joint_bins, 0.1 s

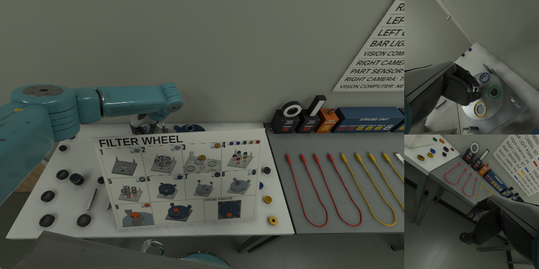R joints -52 10 56 129 70 -60 -38, 142 -466 86, 0 0 -100, 100 0 0, 44, tips 15 17 124, 24 76 126, 7 77 125. L joints 75 26 -98 68 57 -103 152, 506 299 69, 1 7 -100, 24 -97 -6, 6, tips 16 -33 124, 26 -57 126, 7 -51 124. Torso joints 367. Base. Head 10 52. Camera 123 13 616, 60 11 -79, 18 -98 0

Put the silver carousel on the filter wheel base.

128 128 128 128 128 128 128 118 128 128 128 128 128 128 128 128 128 128 128 128 128 128 128 128 0 128 128 128 128 128 128 128 128 128 128 128 128 128 128 128
